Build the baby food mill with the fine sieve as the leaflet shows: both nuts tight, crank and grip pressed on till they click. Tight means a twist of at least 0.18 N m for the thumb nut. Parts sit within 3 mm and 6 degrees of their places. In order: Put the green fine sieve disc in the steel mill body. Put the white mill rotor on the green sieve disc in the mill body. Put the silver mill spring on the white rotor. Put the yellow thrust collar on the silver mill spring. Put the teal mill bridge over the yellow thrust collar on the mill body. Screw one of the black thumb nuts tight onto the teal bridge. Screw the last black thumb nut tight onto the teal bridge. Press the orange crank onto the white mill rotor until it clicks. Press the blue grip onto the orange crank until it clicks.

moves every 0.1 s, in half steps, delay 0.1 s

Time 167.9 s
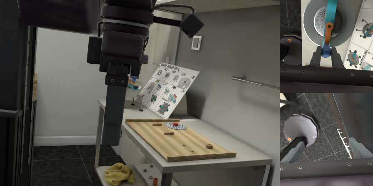C510 R495527344500600500503500400110e441409325 L499542601499600500590501543023e439442572

L498502498
L498496498
hold
hold
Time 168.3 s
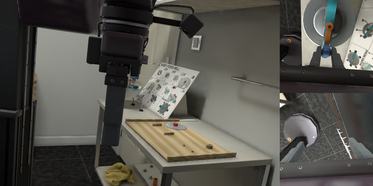C510 R495527344500600500503500400110e441409325 L499542601499600500590500543023e439442572

L498496498
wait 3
L498498498502500500515
L498498498502500500510
L498498498500500500500
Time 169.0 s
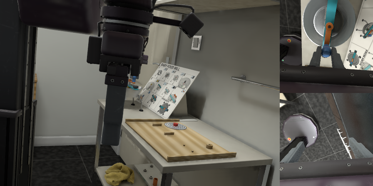C510 R495527344500600500503500400110e441409325 L499542601500600500590500543023e439442572

hold
hold
hold
L498490498
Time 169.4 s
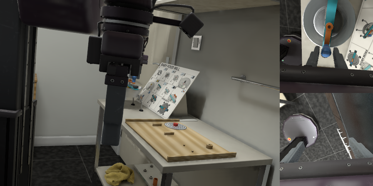C510 R495527344500600500503500400110e441409325 L499542601500600500590500543033e439442572

L497466497
L489446488500500498500
L465448463
L443458439e436460474
